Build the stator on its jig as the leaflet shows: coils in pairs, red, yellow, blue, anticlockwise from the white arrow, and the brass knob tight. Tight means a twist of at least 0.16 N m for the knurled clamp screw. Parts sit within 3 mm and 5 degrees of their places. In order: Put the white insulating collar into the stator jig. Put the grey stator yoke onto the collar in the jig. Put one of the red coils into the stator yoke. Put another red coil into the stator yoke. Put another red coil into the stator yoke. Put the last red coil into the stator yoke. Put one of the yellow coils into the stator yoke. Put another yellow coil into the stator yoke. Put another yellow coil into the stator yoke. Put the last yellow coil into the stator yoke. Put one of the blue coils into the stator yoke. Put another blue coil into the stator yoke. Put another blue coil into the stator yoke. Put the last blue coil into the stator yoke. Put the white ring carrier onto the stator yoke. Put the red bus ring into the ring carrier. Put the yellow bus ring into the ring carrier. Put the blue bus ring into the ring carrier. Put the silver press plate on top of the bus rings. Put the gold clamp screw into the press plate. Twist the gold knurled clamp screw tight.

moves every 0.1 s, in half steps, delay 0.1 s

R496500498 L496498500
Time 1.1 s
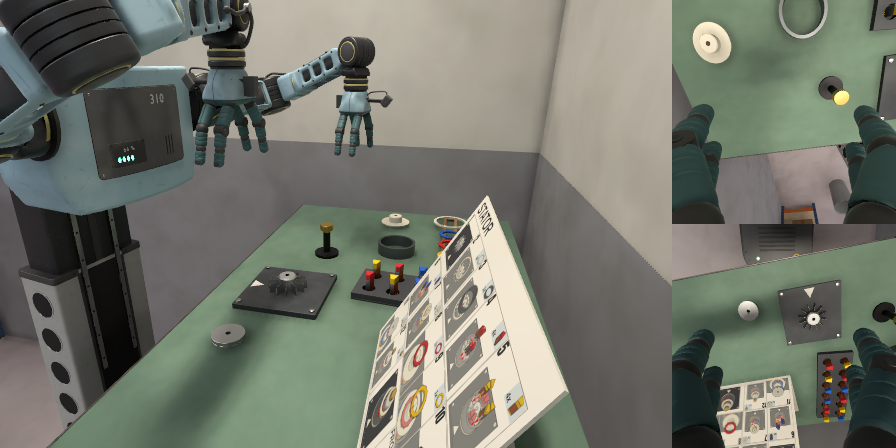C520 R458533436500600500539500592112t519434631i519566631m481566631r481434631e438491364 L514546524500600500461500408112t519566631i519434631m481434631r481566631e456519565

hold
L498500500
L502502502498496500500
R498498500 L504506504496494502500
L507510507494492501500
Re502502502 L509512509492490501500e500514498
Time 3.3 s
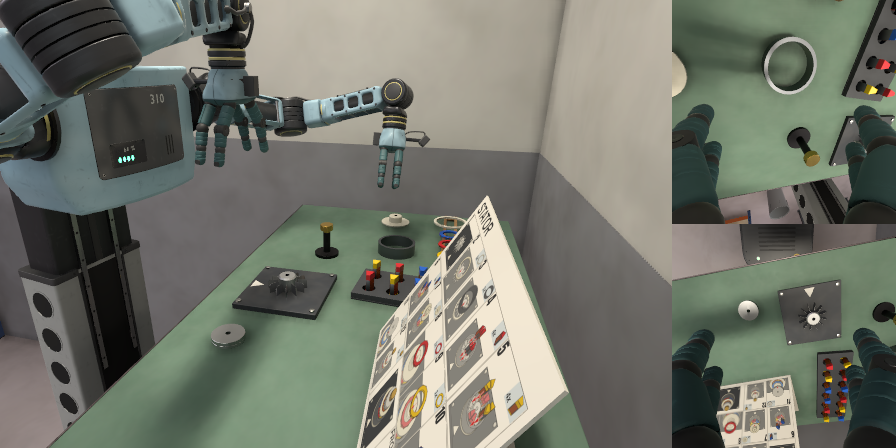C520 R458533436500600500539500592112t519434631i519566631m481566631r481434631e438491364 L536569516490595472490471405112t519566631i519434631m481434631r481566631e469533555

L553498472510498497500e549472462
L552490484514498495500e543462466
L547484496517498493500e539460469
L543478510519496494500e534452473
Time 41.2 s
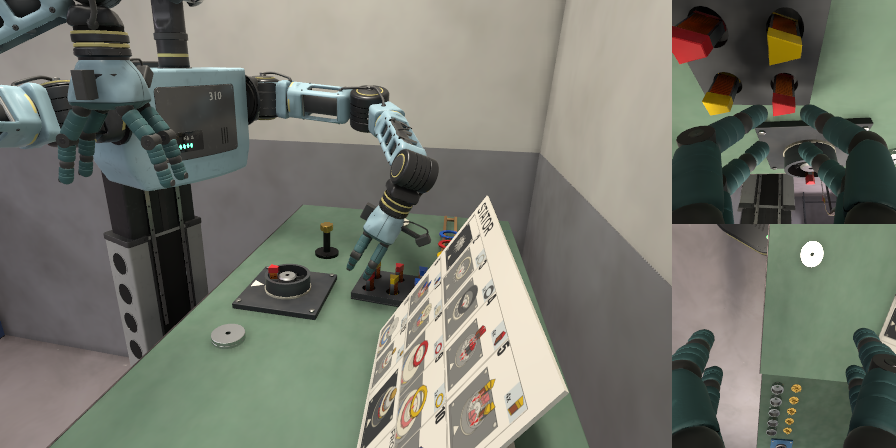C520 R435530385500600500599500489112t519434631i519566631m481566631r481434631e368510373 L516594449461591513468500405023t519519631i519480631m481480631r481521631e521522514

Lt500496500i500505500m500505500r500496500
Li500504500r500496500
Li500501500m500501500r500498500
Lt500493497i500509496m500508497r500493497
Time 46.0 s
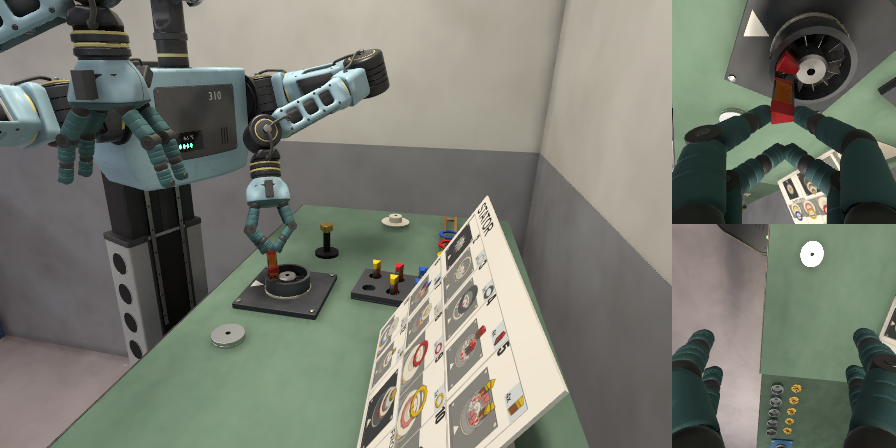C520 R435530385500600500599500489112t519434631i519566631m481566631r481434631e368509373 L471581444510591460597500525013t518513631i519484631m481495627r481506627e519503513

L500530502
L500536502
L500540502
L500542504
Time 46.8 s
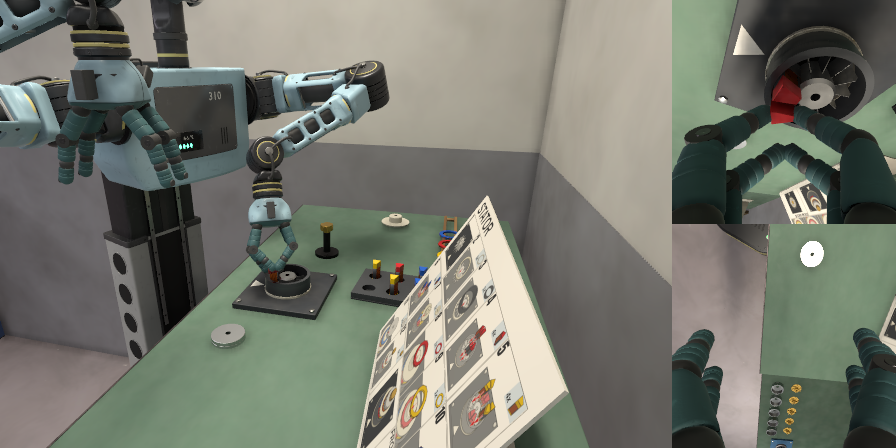C520 R435530385500600500599500489112t519434631i519566631m481566631r481434631e368509373 L471592444509591460597500524013t518513631i519484631m481495627r481506627e519510511

hold
hold
hold
Lt500493498i500514495m500506497r500494497
L500498504t500499500i500499500m500499500r500499500
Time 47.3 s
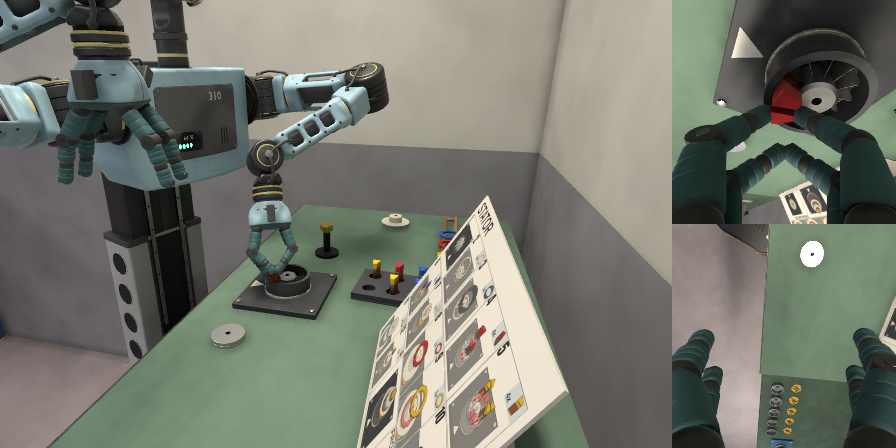C520 R435530385500600500599500489112t519434631i519566631m481566631r481434631e368509373 L471593444509591460597500524013t518513631i519484631m481495627r481507627e519511510

Lt500502500i500498500m500498500r500502500
Lt500504499i500496500m500496500r500504500
Lt500506500i500495500m500491501r500508501
Lt500506500i500495500m500489502r500509502
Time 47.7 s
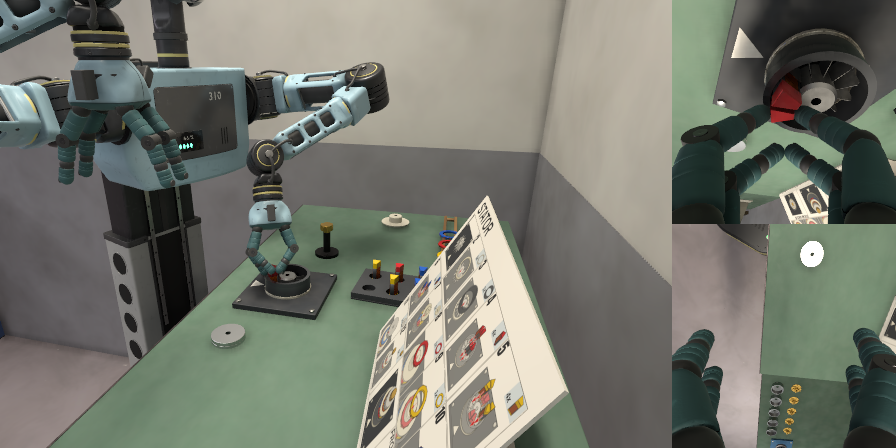C520 R435530385500600500599500489112t519434631i519566631m481566631r481434631e368509373 L471593444510591460597500524019t518517631i519481631m481492628r481509628e519511511

Li500499500m500490503r500509503
Lt500501500m500493502r500507502
L500496502m500495502
L502484502r500503501
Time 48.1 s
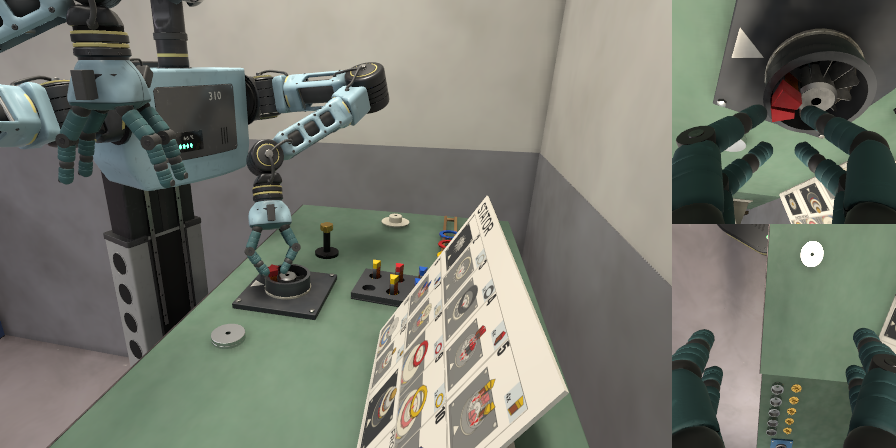C520 R435530385500600500599500489112t519434631i519566631m481566631r481434631e368509373 L471593444510591460597500524027t518521631i519478631m481482630r481519630e519511511

L508468501500498500500t500501500i500499500m500497501r500503501
L538458497500488500500i500499500
L575454490500478498500e509466541
L620464484500466500500m500499500r500501500e511472555
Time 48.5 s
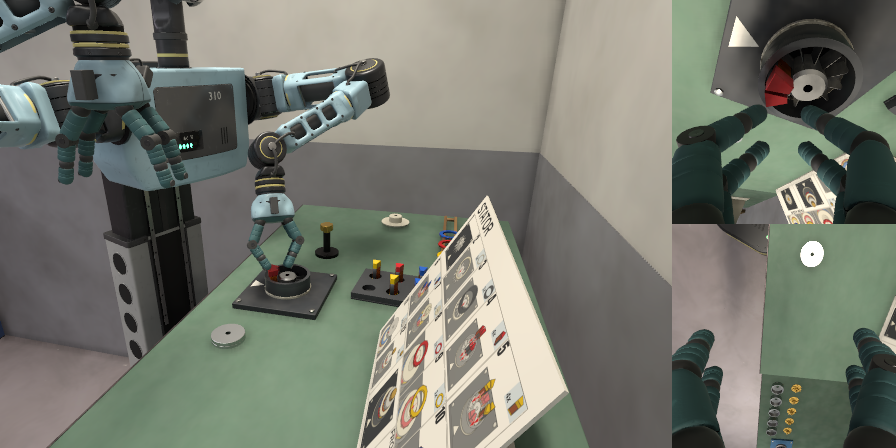C520 R435530385500600500599500489112t519434631i519566631m481566631r481434631e368509373 L474588443511591461596500527027t518522631i519478631m481479631r481521631e520508512

L652478479500456500500
L674490479500448500500
L683496477498446498500
L687498478498444498500e506508523
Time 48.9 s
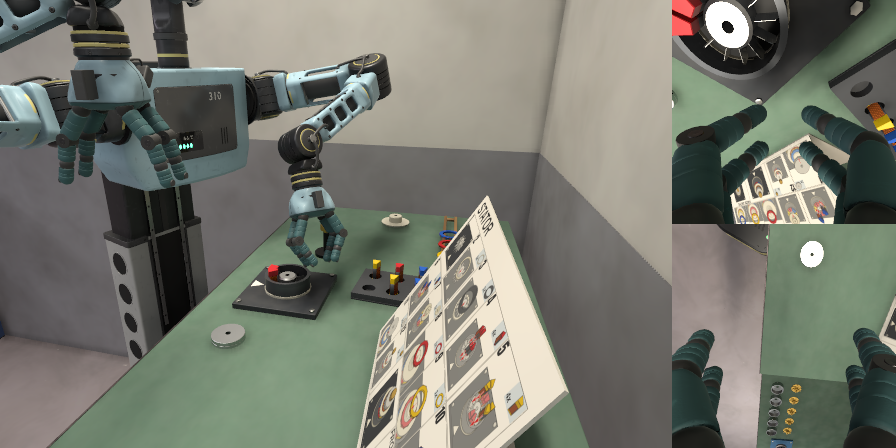C520 R435530385500600500599500489112t519434631i519566631m481566631r481434631e368509373 L498585440519592465587500549028t518522631i519478631m481478631r481522631e521505521

L689500478500444498500e502508502
L689500478500444498500
L689500478500444498500
L687500478498444498500
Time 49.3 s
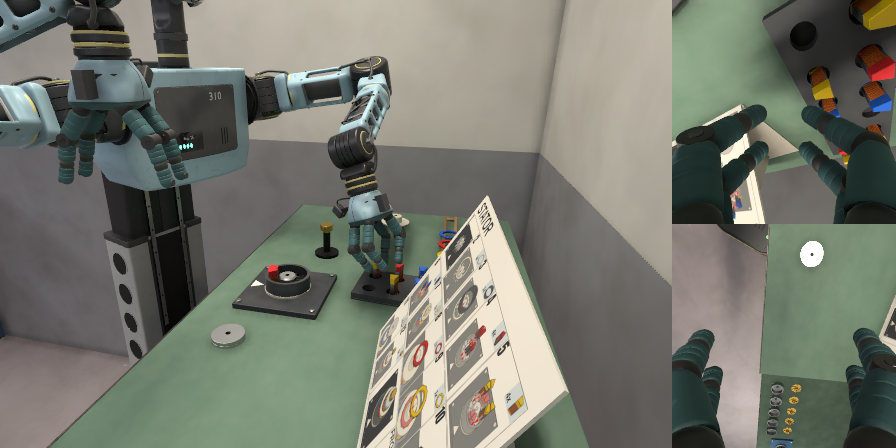C520 R435530385500600500599500489112t519434631i519566631m481566631r481434631e368509373 L528585436529592472569500572028t518522631i519478631m481478631r481522631e522507523

L684502480498446498500
L672506480498448498500e484536430
L654510483498454498500
L615516488498464496500
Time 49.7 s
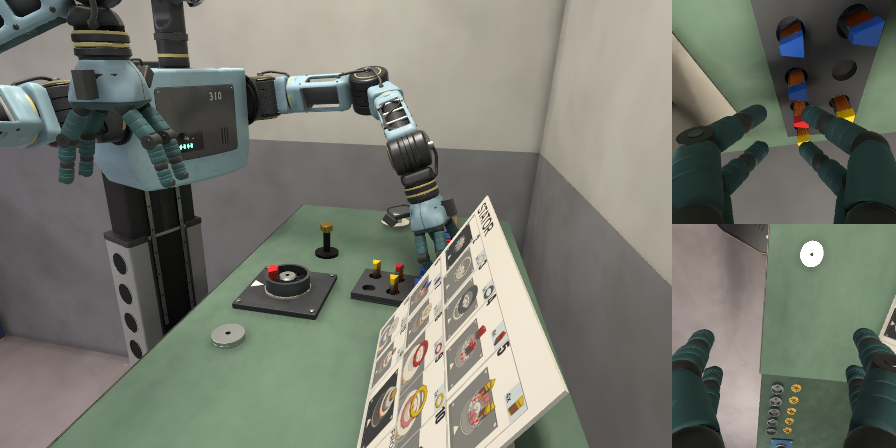C520 R435530385500600500599500489112t519434631i519566631m481566631r481434631e368509373 L557586432535592482545500589028t518522631i519478631m481478631r481522631e521512516

L577520492498476496500
L540516497
hold
hold
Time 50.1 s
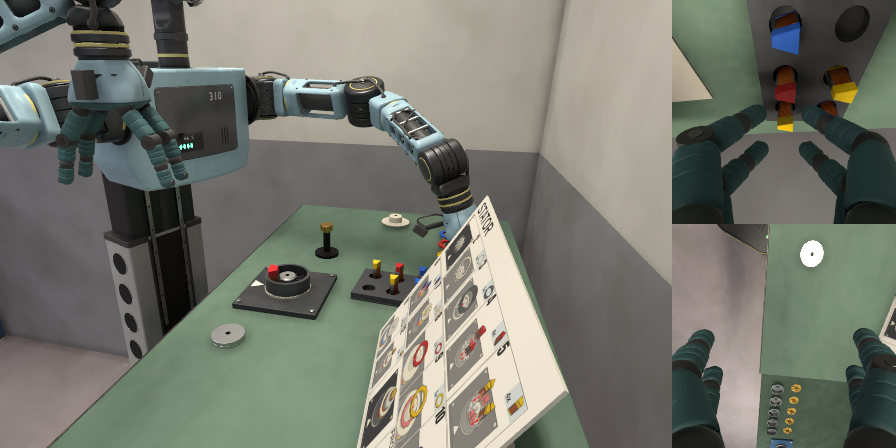C520 R435530385500600500599500489112t519434631i519566631m481566631r481434631e368509373 L570588431538592486533500594028t518522631i519478631m481478631r481522631e518518506

hold
hold
hold
L498512502
L498522504
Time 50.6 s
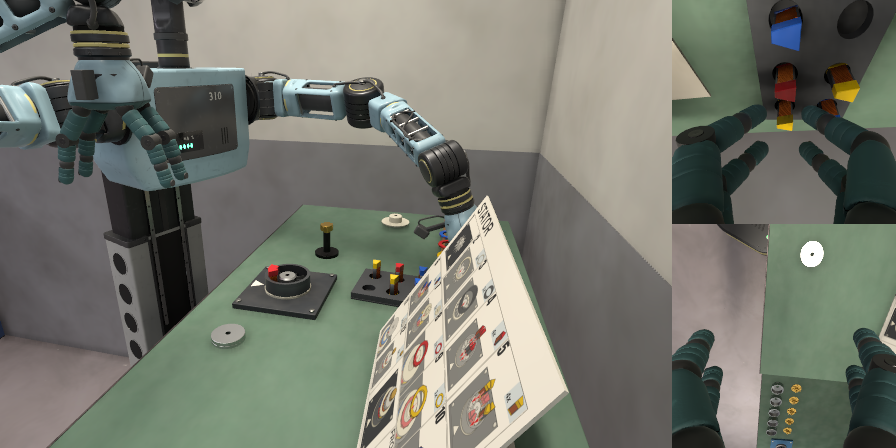C520 R435530385500600500599500489112t519434631i519566631m481566631r481434631e368509373 L570589431539591486533500594028t518522631i519478631m481478631r481522631e518518506

L498532504
L498534504t500495500i500505500m500505500r500495500
L498526504
L498516504i500505500m500505500r500495500
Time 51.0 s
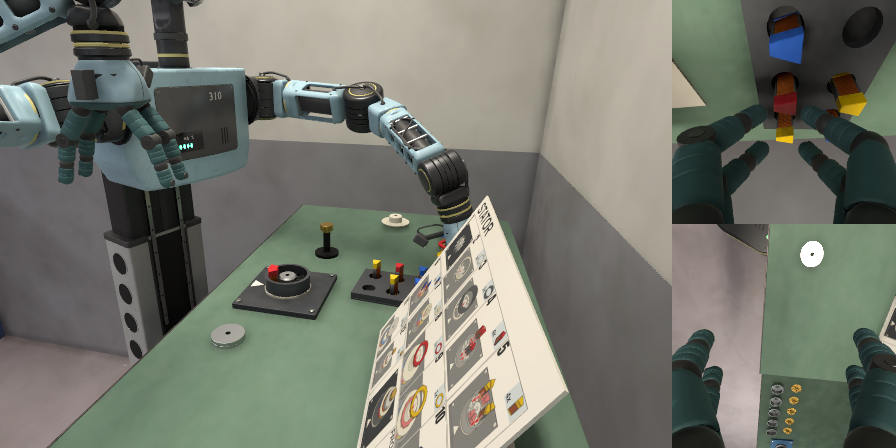C520 R435530385500600500599500489112t519434631i519566631m481566631r481434631e368509373 L570594431539591486533500594024t518520631i519480631m481480631r481520631e517521505

L498506504500500500500t500495500i500505500m500505500r500495500
Lt500498500i500504499m500504499r500496499
Lt500493498i500512496m500512496r500489496
Lt500488494i500520491m500519491r500481491
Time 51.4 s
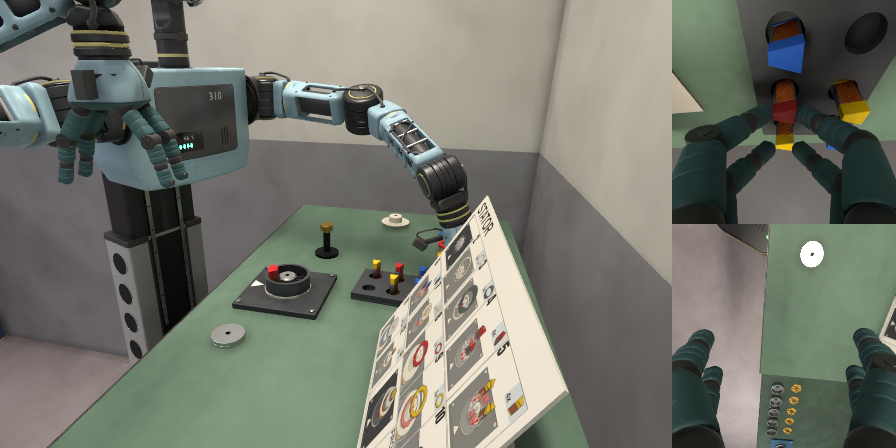C520 R435530385500600500599500489112t519434631i519566631m481566631r481434631e368509373 L570595431539591487533500594016t518516631i519484631m481485631r481515631e517522505

L500498502t500485493i500523489m500521490r500479490
Lm500514493r500486493
Lt500485494i500523489m500513493r500487493
L500496504i500524489
L500484504
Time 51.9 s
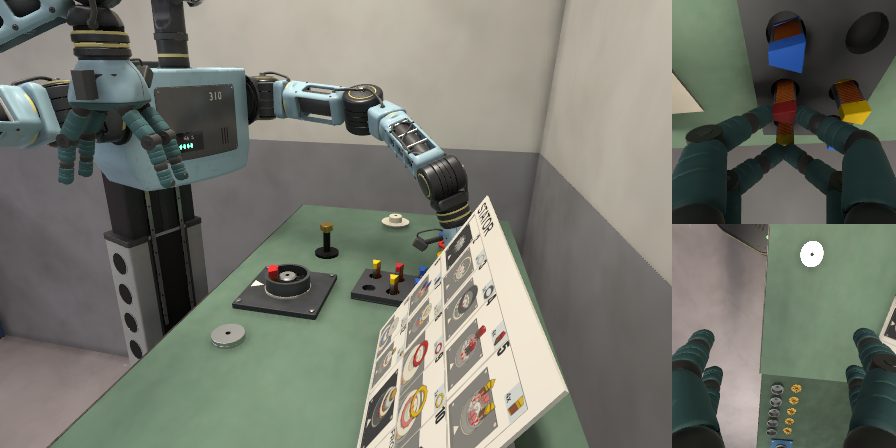C520 R435530385500600500599500489112t519434631i519566631m481566631r481434631e368509373 L570595431539591487533500594013t518515630i519485631m481495627r481506627e517522505

L500468504
L498442504
L494422503500502500500
L473418506500512500500e512450529
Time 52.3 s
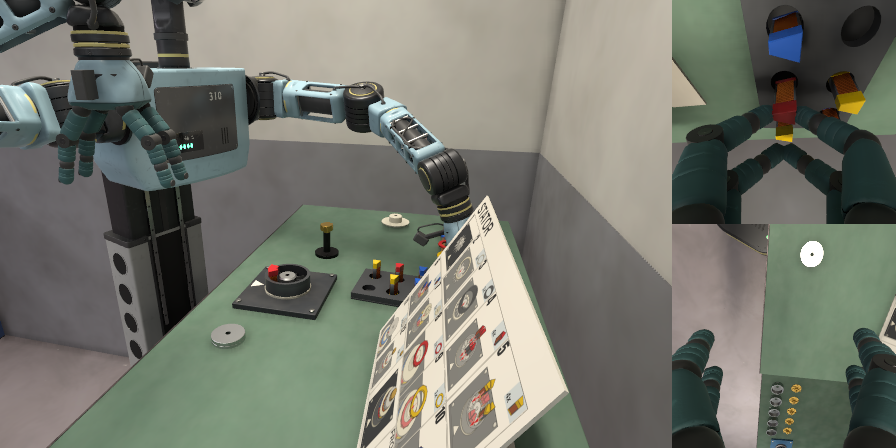C520 R435530385500600500599500489112t519434631i519566631m481566631r481434631e368509373 L570591431539591486533500594013t518515630i519485631m481495627r481506627e518520506

L449428510500524500500e516448544
L410448514500544500500e520450568
L376466522502562502500e519454582
L347482527502576502500
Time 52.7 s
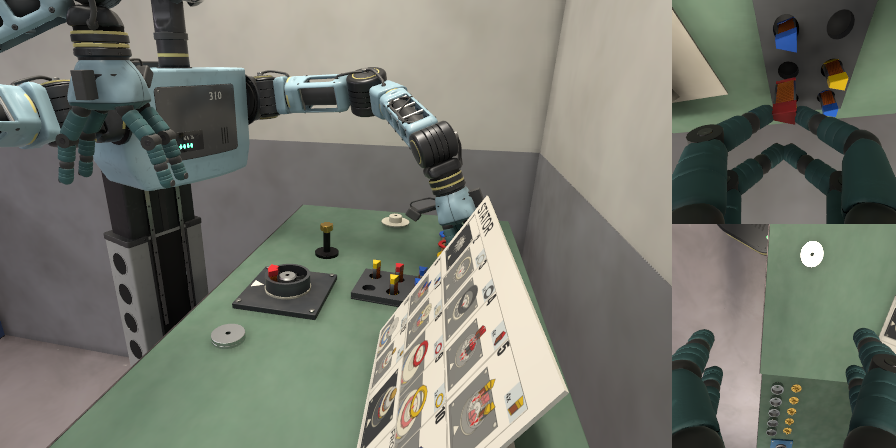C520 R435530385500600500599500489112t519434631i519566631m481566631r481434631e368509373 L564580431538591482543500590013t518515630i519485631m481495627r481506627e520512513

L331490530502584502500
L323496529500588502500
L321496529500588502500e505490559
L319498531502590502500e502490544
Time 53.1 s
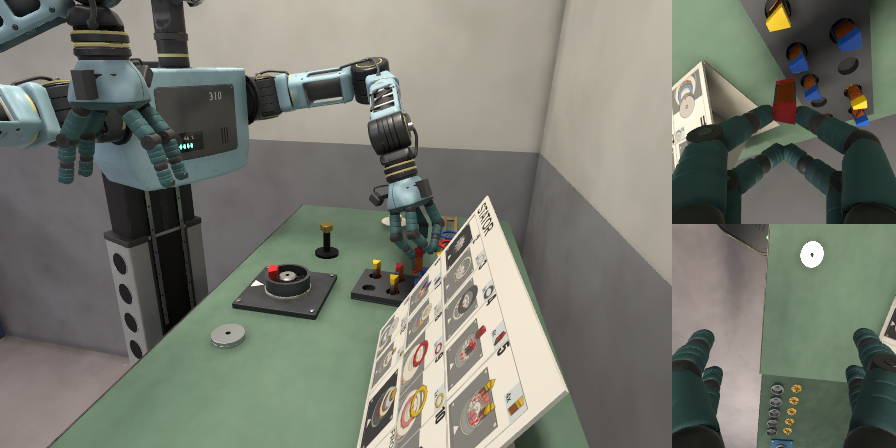C520 R435530385500600500599500489112t519434631i519566631m481566631r481434631e368509373 L543578434529591471572499569013t518515630i519485631m481495627r481506627e523507526

L319498533502590502500e501492534
L321498533502590504500e500496520
L325500533502588504500e499500506
L341504531500580502500e500500498
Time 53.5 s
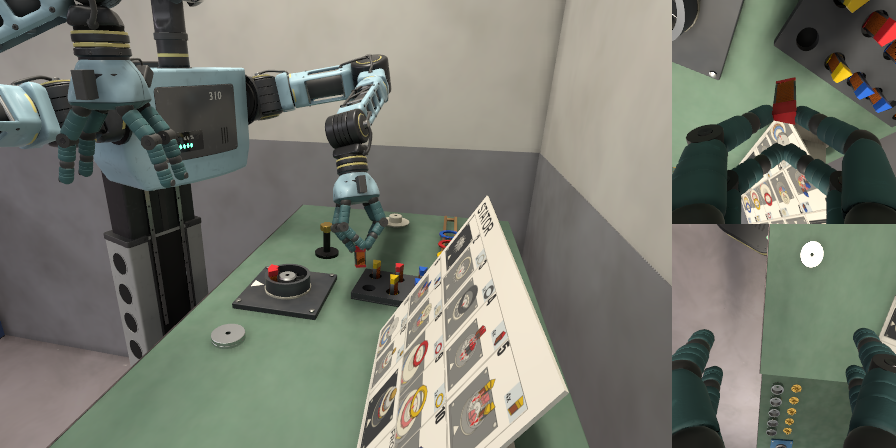C520 R435530385500600500599500489112t519434631i519566631m481566631r481434631e368509373 L514577438513591461596499528013t518515630i519485631m481495627r481506627e523505532

L361510528500568502500
L398516521500550502500
L430520516502534502500
L461516511
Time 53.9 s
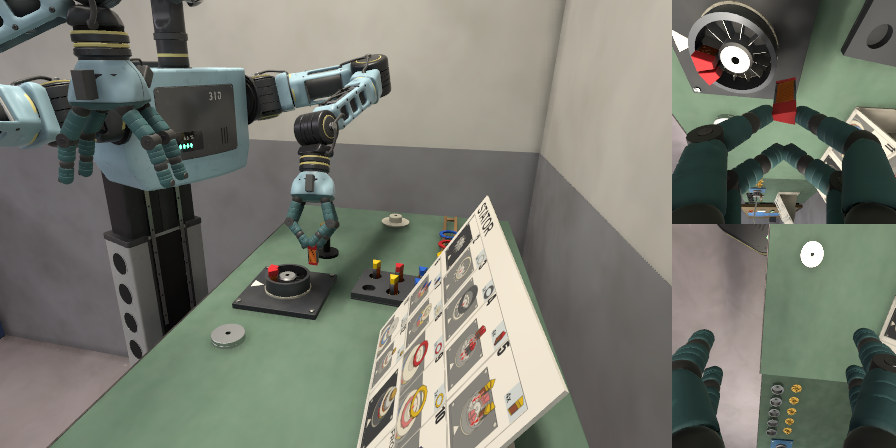C520 R435530385500600500599500489112t519434631i519566631m481566631r481434631e368509373 L488578443495591459599499484013t518515630i519485631m481495627r481506627e523505531

L481510506500510502500
hold
hold
hold
